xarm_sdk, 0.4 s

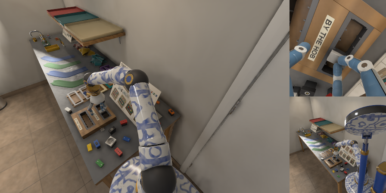R 625 -21 69, 1 0 -100, 0 -100 0, 40, tips 0 -66 146, 8 4 146, -9 4 146. Base. Head -39 45. Camera 3 100 743, 55 -44 -70, -63 -78 0
arm.set_servo_cartesian([624.6, -21.3, 68.5, 180.0, -0.4, 0.0])
arm.set_gripper_position(240)
arm.move_thumb(0.0, -65.6, 146.5)
arm.move_index(7.7, 4.5, 146.1)
arm.move_middle(-8.5, 4.4, 146.1)
base.move(0.0, 0.0, 0.0)
head.move(-38.8, 44.8)

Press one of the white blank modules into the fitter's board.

arm.set_servo_cartesian([624.2, -19.2, 53.4, 180.1, -0.1, 0.0])
arm.set_gripper_position(243)
arm.move_thumb(0.0, -65.2, 146.3)
arm.move_index(8.6, 4.4, 146.9)
arm.move_middle(-8.5, 3.4, 146.1)
base.move(-0.1, 0.0, 0.0)
